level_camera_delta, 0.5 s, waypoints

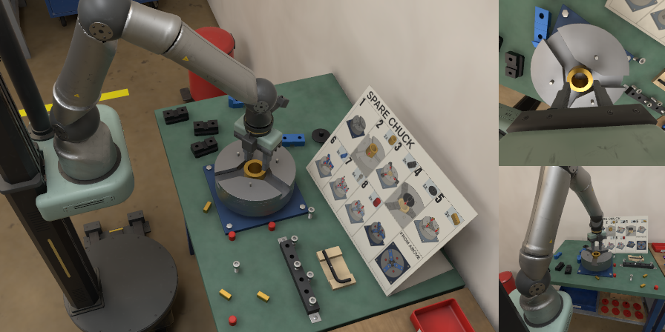R 33 1008 836, 0 100 0, 80 0 -59, 44. Base. Camera 1140, 1 78 63, 100 -1 0

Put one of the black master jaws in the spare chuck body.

R408501591500422501530 B500500500
